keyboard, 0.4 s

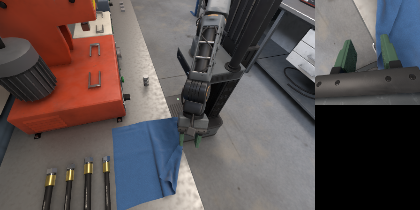R 118 511 217, -5 84 -54, -99 0 10, 45. Camera 578, 1 80 60, 100 -1 0

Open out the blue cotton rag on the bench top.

> a7 f5 w3 e1 z5
